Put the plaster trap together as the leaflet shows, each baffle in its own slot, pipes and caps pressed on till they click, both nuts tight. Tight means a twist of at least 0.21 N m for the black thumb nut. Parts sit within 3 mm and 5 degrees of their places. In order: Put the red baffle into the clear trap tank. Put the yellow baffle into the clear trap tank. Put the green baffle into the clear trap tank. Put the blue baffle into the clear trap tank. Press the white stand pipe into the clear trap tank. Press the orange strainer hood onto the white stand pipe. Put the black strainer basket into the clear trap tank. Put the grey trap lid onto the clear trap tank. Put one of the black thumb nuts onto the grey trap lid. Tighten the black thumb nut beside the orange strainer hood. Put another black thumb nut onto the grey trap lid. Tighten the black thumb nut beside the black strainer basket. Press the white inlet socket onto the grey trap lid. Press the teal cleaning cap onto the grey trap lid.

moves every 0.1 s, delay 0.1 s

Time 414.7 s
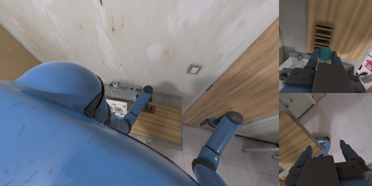C556 R629687291500600500578500437094e576649234 L515704357500600499476499403044e475656289 E538555

L478480533
L478481532
L479483530
L479486529
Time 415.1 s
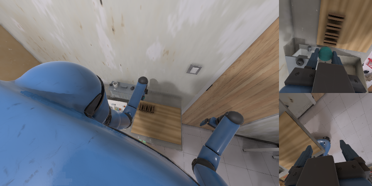C556 R629687291500600500578500437094e576649234 L506697370500600499476499403044e476654297 E538555

L480491528
L481495527
L482497525
L482498524
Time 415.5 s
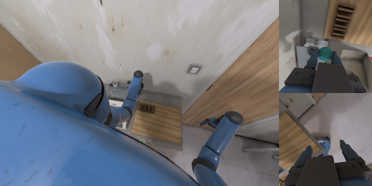C556 R629687291500600500578500437094e576649234 L498693383500600499476499403044e475650306 E538555

L482499524
L482499523
L484500520
L488501516
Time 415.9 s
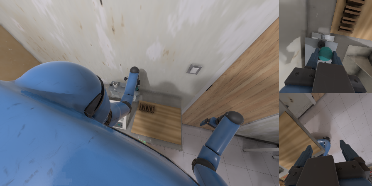C556 R629687291500600500578500437094e576649234 L490693393500600499476499403044e474647315 E538555

L492503509
L495504505
L498504502
L499503500
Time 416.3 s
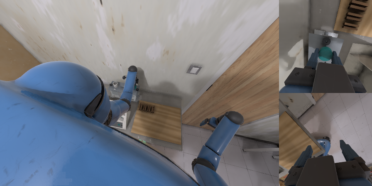C556 R629687291500600500578500437094e576649234 L487695397500600500476499403044e473644319 E538555

hold
hold
L500500500
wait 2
L499499500
L498500501
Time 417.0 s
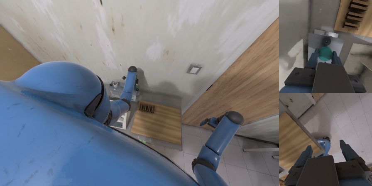C556 R629687291500600500578500437094e576649234 L487695397500600500476500403044e473645319 E538555

L494501502
L491501502
L489502503
L489503504
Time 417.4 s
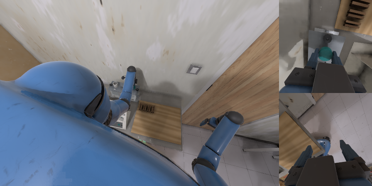C556 R629687291500600500578500437094e576649234 L483696398500600500476500403044e471644319 E538555

L491503503
L495503501
L498504501
L499504500
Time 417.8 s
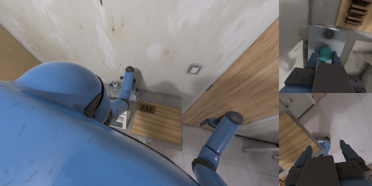C556 R629687291500600500578500437094e576649234 L480698399500600500476499403044e471644320 E538555

L500503500
hold
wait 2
L500500500
hold
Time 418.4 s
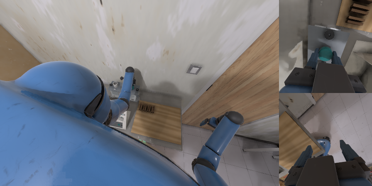C556 R629687291500600500578500437094e576649234 L480699399500600500476500403044e471644320 E538555

L500501499
L500503499
L499503500
L499503500
L500503500
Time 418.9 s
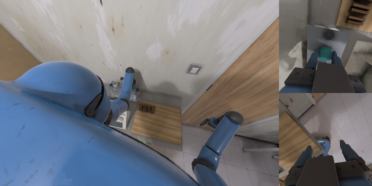C556 R629687291500600500578500437094e576649234 L480700399500600500476499403044e470644320 E538555

L500504500
L500503500
L500503500
L500503500
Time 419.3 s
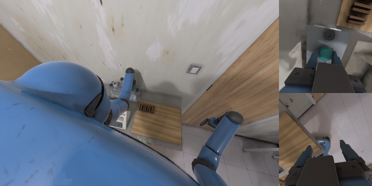C556 R629687291500600500578500437094e576649234 L480702399500600500476500403044e470644320 E538555

L501504500
L501504500
L500500500
hold
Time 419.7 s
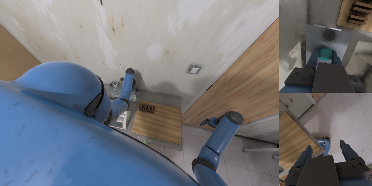C556 R629687291500600500578500437094e576649234 L480703399499600500476500403044e471644320 E538555

L501500500
hold
hold
hold
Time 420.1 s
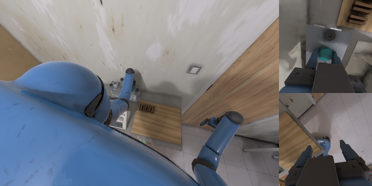C556 R629687291500600500578500437094e576649234 L480703399499600500476500403044e471644320 E538555

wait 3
L501501500
L500502500
hold
L500504500
hold
L501505500
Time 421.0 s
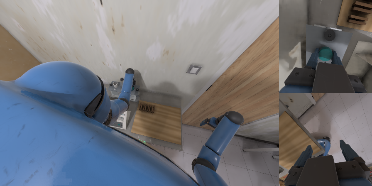C556 R629687291500600500578500437094e576649234 L480703400500600500476500403044e471644320 E538555

L501506500
hold
L500507499
hold
hold
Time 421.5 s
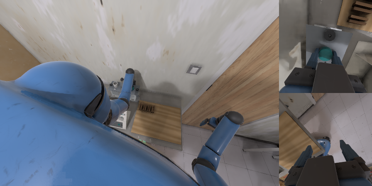C556 R629687291500600500578500437094e576649235 L480703400499600500476500403044e471644321 E538555

hold
L501504500
L501503500
L501501500
L501499500
